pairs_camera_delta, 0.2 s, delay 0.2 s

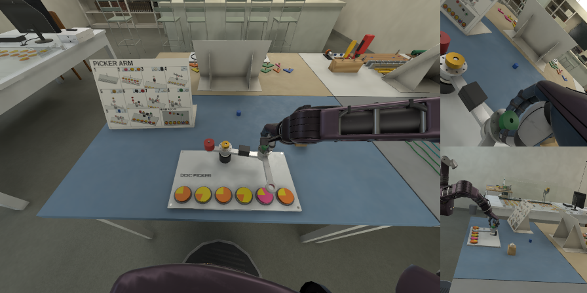R 157 -3 499, 0 63 77, -8 -77 63, 22, tips 12 21 104, 20 56 105, 5 56 105, -8 36 48, -18 35 43. Base. Camera 512, 0 -63 -78

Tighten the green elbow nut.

position x=-1 y=-1 z=+0 rotation rx=+0.0 ry=+31.3 rz=+38.2 grip=-15 thumb thumb_x=+3 thumb_y=+17 thumb_z=-5 index index_x=-1 index_y=-7 index_z=-2 middle middle_x=-1 middle_y=-9 middle_z=-3 ring ring_x=+0 ring_y=+1 ring_z=-1 little little_x=+0 little_y=+0 little_z=+0 | base forward=+0 left=+0 turn_left=+0.0
